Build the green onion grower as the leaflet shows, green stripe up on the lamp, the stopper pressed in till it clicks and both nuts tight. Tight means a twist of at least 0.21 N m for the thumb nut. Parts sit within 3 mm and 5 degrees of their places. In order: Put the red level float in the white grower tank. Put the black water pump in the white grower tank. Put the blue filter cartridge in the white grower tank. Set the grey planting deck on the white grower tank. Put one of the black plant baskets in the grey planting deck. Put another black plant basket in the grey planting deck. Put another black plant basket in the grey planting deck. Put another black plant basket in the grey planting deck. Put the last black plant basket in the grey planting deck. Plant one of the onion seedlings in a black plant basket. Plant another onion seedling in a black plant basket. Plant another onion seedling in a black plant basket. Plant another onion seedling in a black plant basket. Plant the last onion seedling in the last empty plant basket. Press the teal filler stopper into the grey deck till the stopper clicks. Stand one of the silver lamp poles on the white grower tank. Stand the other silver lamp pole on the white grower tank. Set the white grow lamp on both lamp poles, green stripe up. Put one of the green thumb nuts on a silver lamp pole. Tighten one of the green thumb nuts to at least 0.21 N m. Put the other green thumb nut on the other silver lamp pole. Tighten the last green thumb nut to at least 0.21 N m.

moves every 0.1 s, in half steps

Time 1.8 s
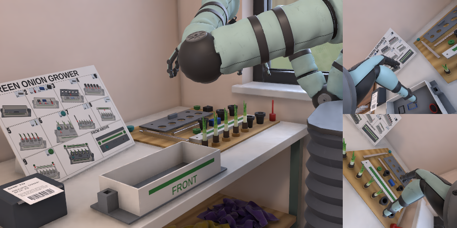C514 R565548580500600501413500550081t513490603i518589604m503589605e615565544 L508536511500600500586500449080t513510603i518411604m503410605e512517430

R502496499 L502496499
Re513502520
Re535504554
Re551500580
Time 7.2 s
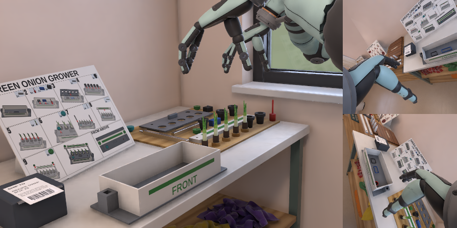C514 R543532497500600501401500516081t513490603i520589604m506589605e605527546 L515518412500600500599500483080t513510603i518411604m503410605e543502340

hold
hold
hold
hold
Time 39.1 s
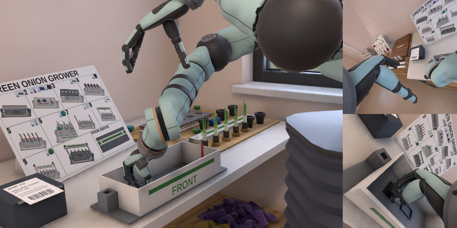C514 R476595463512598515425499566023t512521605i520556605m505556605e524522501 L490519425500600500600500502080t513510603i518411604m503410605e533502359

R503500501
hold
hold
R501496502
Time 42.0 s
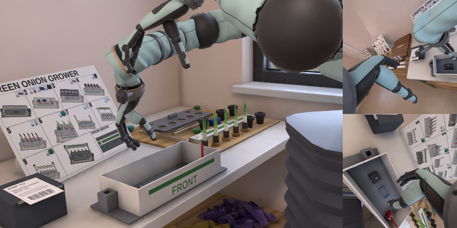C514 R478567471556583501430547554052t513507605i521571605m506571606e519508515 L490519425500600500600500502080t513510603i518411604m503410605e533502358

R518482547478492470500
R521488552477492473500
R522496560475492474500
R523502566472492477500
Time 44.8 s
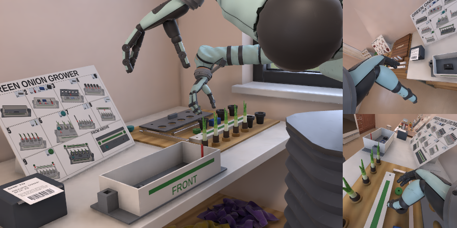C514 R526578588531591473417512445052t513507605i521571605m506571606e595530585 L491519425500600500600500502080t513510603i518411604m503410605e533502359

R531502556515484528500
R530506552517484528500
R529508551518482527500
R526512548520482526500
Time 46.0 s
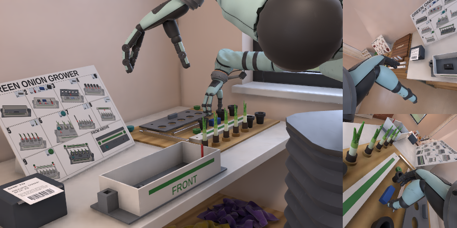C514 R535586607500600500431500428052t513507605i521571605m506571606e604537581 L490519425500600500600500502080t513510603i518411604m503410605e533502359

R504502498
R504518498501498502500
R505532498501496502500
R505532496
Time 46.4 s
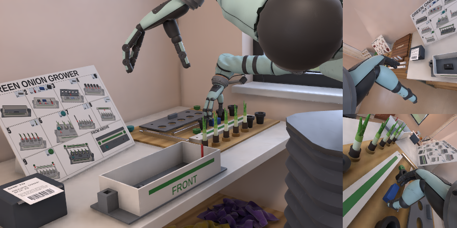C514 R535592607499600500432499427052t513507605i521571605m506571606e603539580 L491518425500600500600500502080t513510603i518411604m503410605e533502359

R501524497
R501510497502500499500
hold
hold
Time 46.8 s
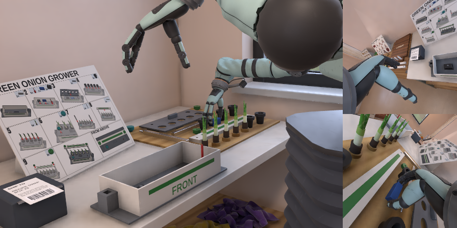C514 R535594607499600501432500427052t513507605i521571605m506571606e602541579 L491519425500600500600500502080t513510603i518411604m503410605e533502359

Rt500503500i499497500m500496500
Rt500505500i499495500m500495500
Rm500495500
Rt500499500i500499500m500499500
Rt500506500i500498500m500497499
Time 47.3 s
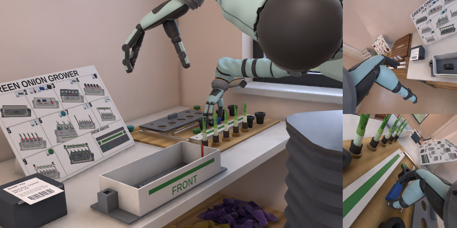C514 R535594607499600501432500427048t513508605i520568605m506568606e603541579 L490519425500600500600500502080t513510603i518411604m503410605e533502359

Rt501513498i500495499m500494498
R502492499t501519498i500492499m500492498
R502470499t501517498
R501444497t501518498i499491499m499490498e511484510
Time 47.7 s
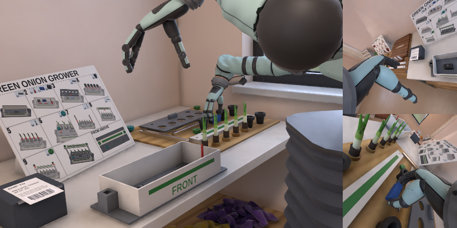C514 R535590607500600501432500427045t513510605i520568605m506568605e603540580 L490519425500600500600500502080t513510603i518411604m503410605e533502359

R501420493
R501406482
R491406460
R481416438498498501500
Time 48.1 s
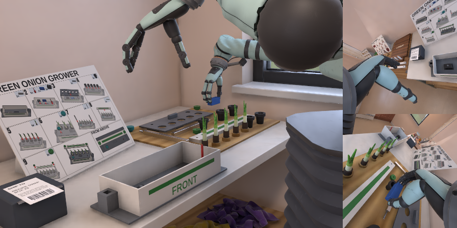C514 R533571601499600501432501427045t513510605i520568605m505567605e609532584 L491518425500600500600500502080t513510603i518411604m503410605e533502359

R475436419
R469456406
R467474401e492508497
R465488397
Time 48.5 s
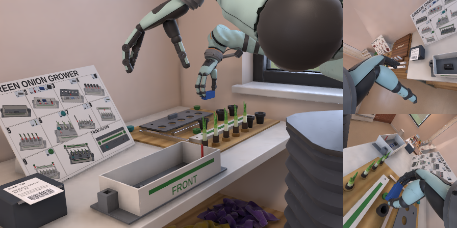C514 R526563581500600501432501427045t513510605i520567605m505567605e610530585 L490518425500600500600500503080t513510603i518411604m503410605e532502359

R465494395498498501500
R463496392
R464496394e460518494
R466496395e455522492
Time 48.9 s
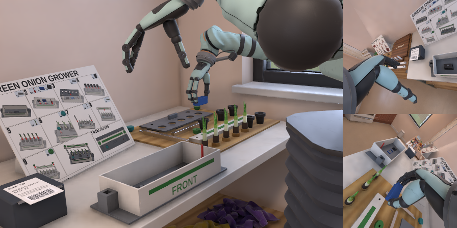C514 R518563558500600501433501426045t513510605i520567605m505567605e603533584 L490518425500600500600500503080t513510603i518411604m503410605e533502359

R467496390t500518497m500491498e448520490
R466496388e440520487
R465496391e433520482
R465496391498498501500e426524476
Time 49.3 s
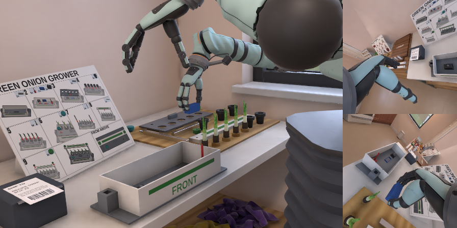C514 R510563534500600501433501426045t513510605i520567605m505567605e590537582 L490518425500600500600500503080t513510603i518411604m503410605e532502359

R464494394e421524469
R465494395e422524462
R466494395e421524454
R467496392e421524445
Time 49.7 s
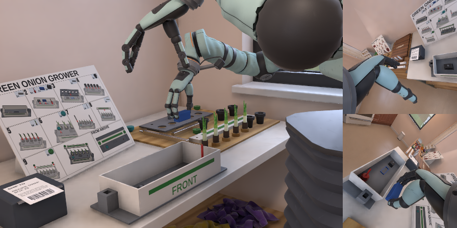C514 R502563512500600501433501425045t513510604i520567605m505567605e572541574 L490519425500600500600500503080t513510603i518411604m503410605e533502359

R468500394499498503500e424526437
R468504394e430526430
R468518398e441528426
R469532406e457530423
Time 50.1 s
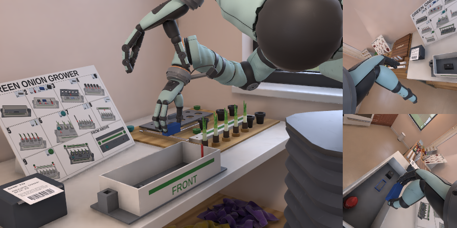C514 R494567490500600501434501425045t513510604i520567605m505567605e557547559 L490519425500600500600500503080t513510603i518411604m503410605e532502359

R474556422
R480578439
R488584464499498503500
R496578482
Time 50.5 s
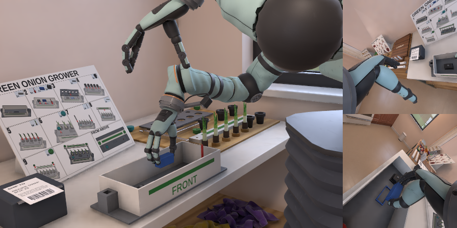C514 R490584478500600501435501424045t512510604i520567605m505567605e555554547 L490519425500600500600500502080t513510603i518411604m503410605e533502359

R502558495
R502534499
R502516499
hold
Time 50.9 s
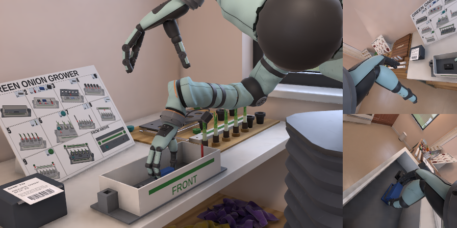C514 R490591478499600501435500424045t512510604i520567605m505567605e558557545 L491519425500600500600500502080t513510603i518411604m503410605e533502359

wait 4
R502496499
hold
hold
R498502496497500497500
R496506495495500493500
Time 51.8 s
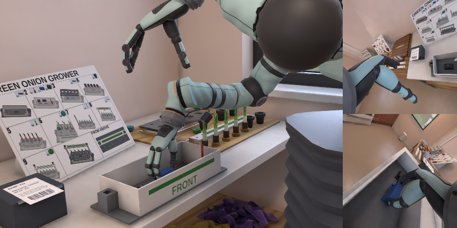C514 R490591477500600500435500424045t512510604i520567605m505567605e558557544 L491519425500600500600500502080t513510603i518411604m503410605e533502359

R498512496
R501516497
R502510499
R502502499
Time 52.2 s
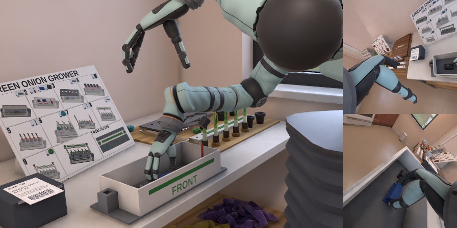C514 R489594477502600498435500424045t512509604i520567605m505566605e558557543 L491519425500600500600500502080t513510603i518411604m503410605e533502359

hold
hold
Rt500509500i500496500m500496500
Rt500501500i500501500m500499500
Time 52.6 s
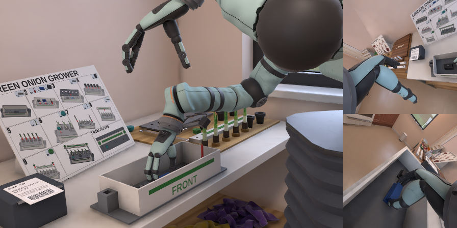C514 R489594477502600498435500424046t512508604i520567605m505567605e558557543 L491519425500600500600500502080t513510603i518411604m503410605e533502359

Rt500499500m500501500
Rt500499500i500502500m500502500
Rt500498500i500502500m500502500
Rt500498500i500503500m500503500
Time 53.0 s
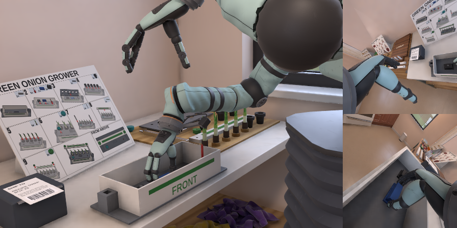C514 R489594477502600498435500424051t512506604i520570605m505569605e558557543 L490519425500600500600500502080t513510603i518411604m503410605e533502359

hold
Rm500502500
R502484499t500501500
R502462499m500501500
R501440506500506500500t501506500i500494500m500494500
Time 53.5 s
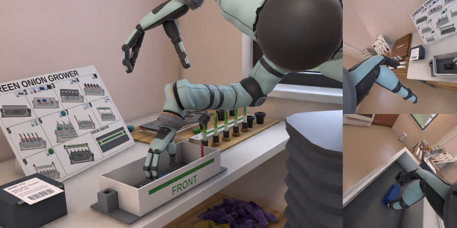C514 R489591477502600498435500424053t512506604i520571605m505571605e557556544 L490519425500600500600500502080t513510603i518411604m503410605e533502359

R502422519500516500500t501511500i500488500m500488500e489486516
R504424544500524500500t501512500i500488500m500488500e501486528
R505442575500528500500t500511500i500493500m500495500e516486546
R505464594500530500500t500508500i500495500m500495500
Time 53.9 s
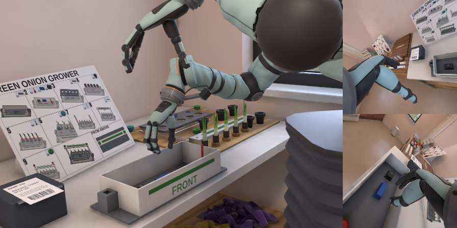C514 R489576486501600498423500436030t513517605i520559605m505560605e558553551 L490519425500600500600500502080t513510603i518411604m503410605e533502359

R505482601500532500500t500503500
R506492602502530499500i500499500m500499500
R506498602502528499500t500504499i500497500m500497499
R506500602502528499500t500502500i500499500m500499500e548492540
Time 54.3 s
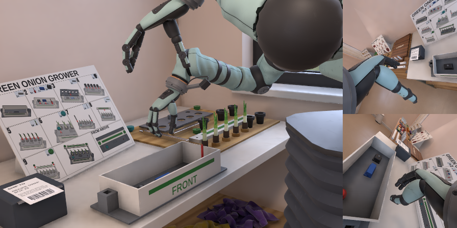C514 R490574509501600498410500456023t513521604i520557605m505557605e567550563 L491519425500600500600500502080t513510603i518411604m503410605e533502359

R505502601503528501500t500505499i500498499m500497499
R505504601503530501500t500500501i500501500m500500501
R506504602502530499500t500499500m500501500
R506504602502528499500m500501500
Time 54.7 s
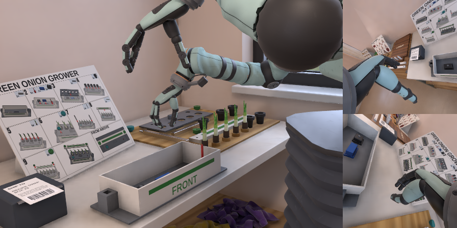C514 R491575532501600498403500477020t513523605i520556605m505556605e578548571 L491519425500600500600500502080t513510603i518411604m503410605e533502359

R505504601501528502500e537492519
R503506601503528501500e532494514
R503506601502528499500e524490514
R503502601502528499500
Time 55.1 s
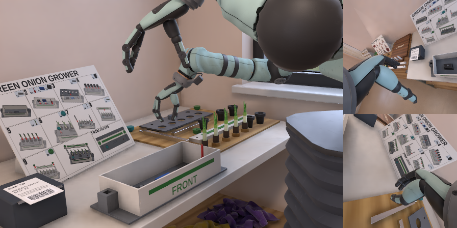C514 R492577555500600498400500498021t513522604i520556605m505556605e585545575 L491518425500600500600500502080t513510603i518411604m503410605e533502359

R504502603503528501500
R507502604503530501500
R510502603503530501500
R510502601503528501500
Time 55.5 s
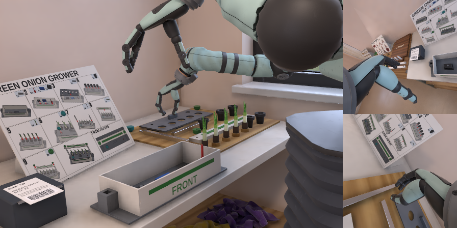C514 R493578579500600499402500520022t513522604i520556605m505556605e589542578 L490519425500600500600500502080t513510603i518411604m503410605e533502359

R504500599502528499500
R502500600502528499500e488494503
R503500601503528501500
R505502601503530501500
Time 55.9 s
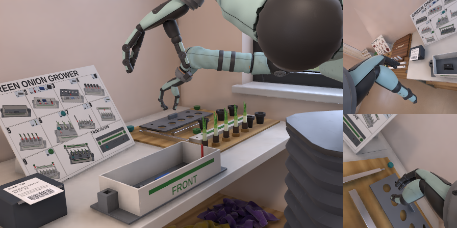C514 R493579602500600499409500540022t513522604i520556605m505556605e587540579 L490519425500600500600500502080t513510603i518411604m503410605e532502359

R505506601504530498500
R505510594504528498500
R504512583503526501500
R503514560503520501500
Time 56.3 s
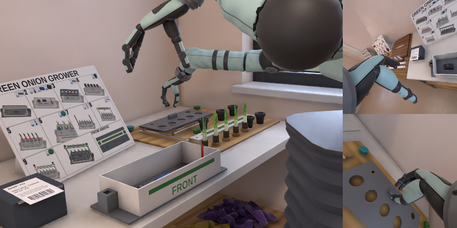C514 R494582623500600499419500559022t513522604i520556605m505556605e581537580 L490518425500600500600500502080t513510603i518411604m503410605e533502359

R503518531502512499500
R502514510504508498500
R500504500
R501498497501500502500
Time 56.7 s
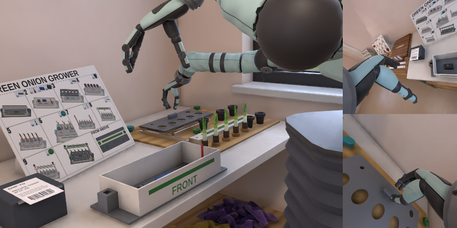C514 R494585628501600500423500564022t513522604i520556605m505556605e578537579 L490519425500600500600500502080t513510603i518411604m503410605e533502358

hold
hold
R505518498
R507540497
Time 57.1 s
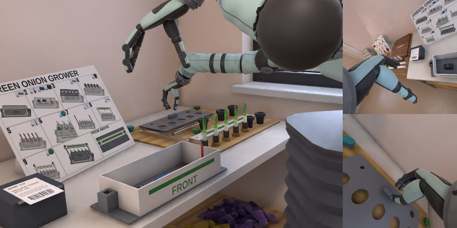C514 R495587628500600500423500564022t513522604i520556605m505556605e578538579 L491518425500600500600500502080t513510603i518411604m503410605e533502359

R505538498
R504526500
R504512498
hold
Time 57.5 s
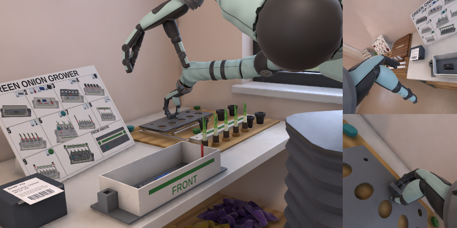C514 R495594628500600500423500564022t513522604i520556605m505556605e577540577 L490519425500600500600500502080t513510603i518411604m503410605e533502359

hold
hold
Rt500505500i500495500m500496500
hold
Ri500495500m500496500
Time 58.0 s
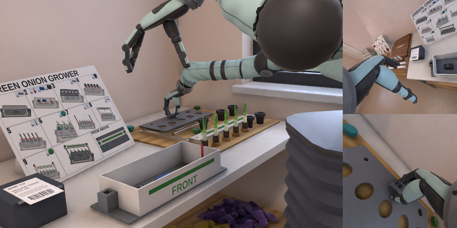C514 R495594628500600500423500564016t513525604i520553605m505554605e577540577 L490519425500600500600500502080t513510603i518411604m503410605e533502359

Rt500504500i500495500m500495500
Rt500504500
Rt499500500i500499500m500501500
Rt501514495i499493497m500495497
Rt503527487i497486494m499488493
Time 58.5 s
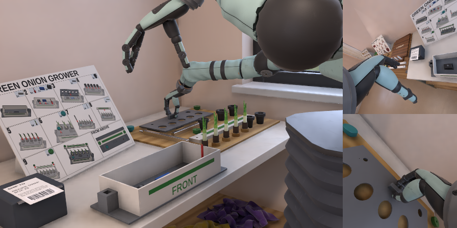C514 R495594628500600500423500564008t513529604i520549605m505550604e577540577 L490519425500600500600500502080t513510603i518411604m503410605e533502359

Rt505533481i497482491m499484491
Rt505533480i497481491m499484491
Rt505533480m499484491
Ri495483492
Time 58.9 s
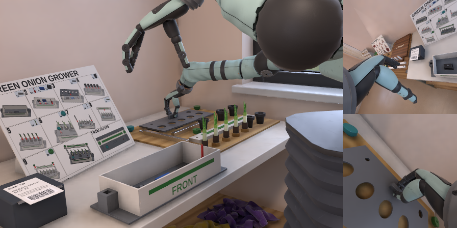C514 R495594628500600500423500564005t512531603i515550605m504549604e577540577 L490519425500600500600500502080t513510603i518411604m503410605e533502358

Rt506530482m500485492
Rt505530483m499487493
Rt503529484
R503494497t502528485i502483492m499488494
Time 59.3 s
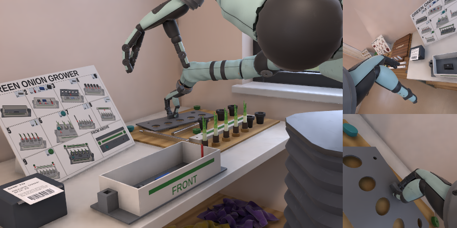C514 R495594628500600500423500564005t514531603i513550605m501547603e577540577 L490519425500600500600500502080t513510603i518411604m503410605e533502358

Rm502490495
Rt501529484i503481491
R501494497t500528485i501482492
Rt500527486
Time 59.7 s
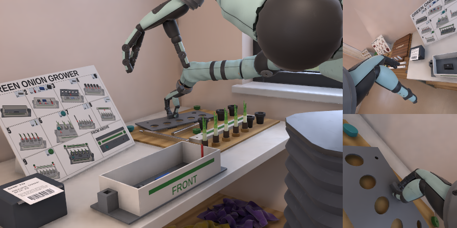C514 R495594628500600500423500564005t514531603i514550605m503547603e577540577 L490519425500600500600500502080t513510603i518411604m503410605e533502358

R503490497
R501470497
R502444499500498500500t499528485i503481492
R504418498500486500500
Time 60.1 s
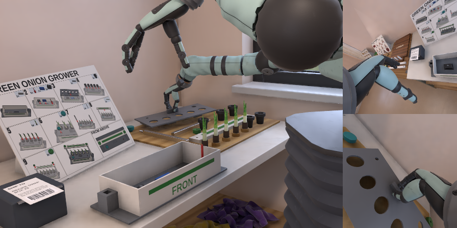C514 R495586628500600500422500562005t514531603i515550605m503547603e579538579 L490519425500600500600500502080t513510603i518411604m503410605e533502358

R505400498500476500500
R507394490499468498500t499527485i501482492
R505400482499464498500t499526487i501484493
R502414471499462498500t500525487i500485493
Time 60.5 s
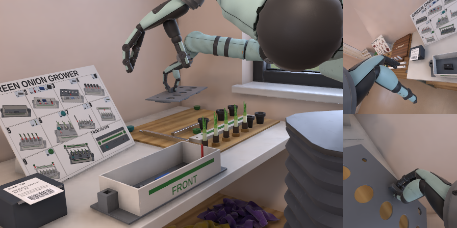C514 R496565625500600501409500542006t509530603i521548605m503549604e583530584 L491518425500600500600500502080t513510603i518411604m503410605e533502358

R501432458499462498500t501525488i498489495m501489495
R501450447499462498500t504524489i497493497
R501462443497462499500t506523490i498494498
R500472436497462499500t506522490
